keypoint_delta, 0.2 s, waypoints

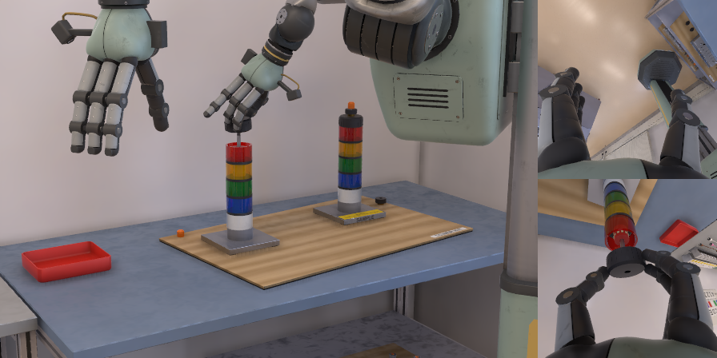R -65 324 1841, -50 85 18, -48 -10 -87, 50, tips 0 -35 145, 23 28 147, 0 32 147, -23 86 142. L -170 203 1069, 0 100 0, 40 0 92, 126, tips 0 76 145, 23 -74 147, 0 -74 147, -23 -74 147. Base. Camera 608, 0 24 97, 100 0 0

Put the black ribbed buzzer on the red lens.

R505534503485496485499496509t500509498i500493498m500493499r500502498 L500500501501500499501499499 B500500501
